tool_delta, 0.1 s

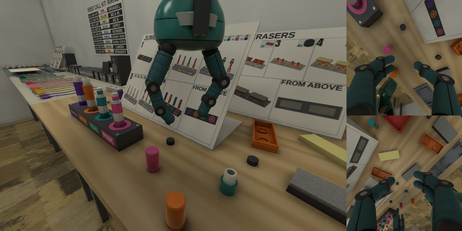R 313 -36 167, 1 100 0, 2 0 -100, 39, tips 0 -29 145, 12 28 146, -12 28 146. L 20 85 209, -1 100 0, 98 1 21, 41, tips 0 30 145, 12 -28 146, -12 -28 147. Base. Head 40 25. Camera 206, 0 42 91, 100 0 0

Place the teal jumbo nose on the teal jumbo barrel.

R500500500500500500501t500500500i500500500m500500500 L464532521499500488499t500499501i500500500m500500500 B500500500 E499500
